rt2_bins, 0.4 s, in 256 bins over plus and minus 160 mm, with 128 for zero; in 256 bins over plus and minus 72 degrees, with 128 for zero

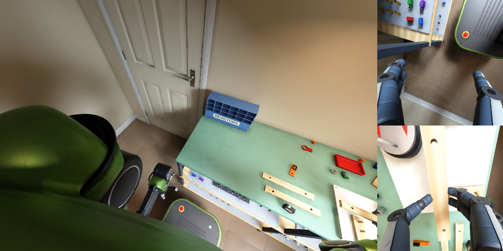R 495 -702 886, 0 0 -100, -100 0 0, 26, tips 0 -22 144, 12 21 146, -12 21 146. L 205 240 705, 26 4 -97, -95 -15 -26, 126, tips 0 75 145, 12 -74 147, -12 -74 147. Base. Camera 98 33 1577, 54 28 -79, 46 -89 0

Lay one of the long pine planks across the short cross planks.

0 114 91 126 128 128 128 231 128 127 128 128 126 127 128 128 128 128 128 128 128 128 128 0 128 128 128 128 128 128 128 128 128 128 128 128
